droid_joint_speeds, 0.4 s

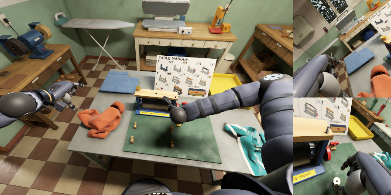R joints 81 46 -123 118 -144 89 -21, 453 -269 100, 18 8 -98, 40 -92 0, 26, tips 15 18 124, 15 75 125, 7 44 74, -10 40 66, -21 39 60. L joints 70 73 -78 126 39 -43 52, 535 234 303, 33 -11 -94, -89 31 -35, 72, tips 16 12 123, 15 -106 124, 6 -43 75, -10 -40 66, -22 -39 60. Torso joints 800. Base. Camera 126 -14 709, 64 -12 -76, -18 -98 0

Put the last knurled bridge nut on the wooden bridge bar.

[-0.20, 0.01, -0.13, -0.19, -0.29, -0.26, -0.03, 0.73, 0.000, 0.000, 0.000, 0.000, 0.000, 0.000, 0.000, 0.000, 0.000, 0.000, 0.000, 0.000, 0.000, 0.000, 0.000, 0.00, 0.00, 0.00, 0.01, 0.00, 0.00, 0.00, 0.25, 0.000, 0.000, 0.000, 0.000, 0.000, 0.000, 0.000, 0.000, 0.000, 0.000, 0.000, 0.000, 0.000, 0.000, 0.000, 0.000, 0.000, 0.000, 0.000]
